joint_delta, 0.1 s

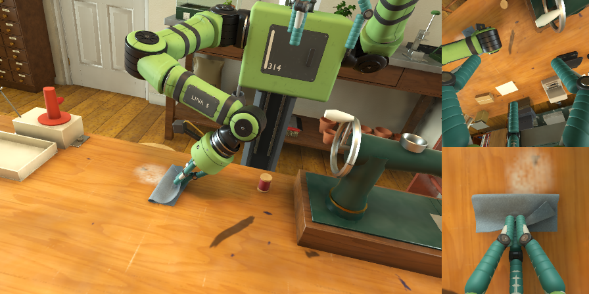R joints 82 30 -101 103 72 -111 -43, 434 -214 27, -2 -57 -82, -88 -38 29, 4. L joints 140 -5 -124 49 -30 101 -136, 477 -14 392, 0 0 -100, 0 100 0, 102. Torso joints 628. Camera 954 -86 472, -84 -7 -53, -17 98 13

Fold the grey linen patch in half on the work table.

R503496502500505497503510 L500500500500500500500500
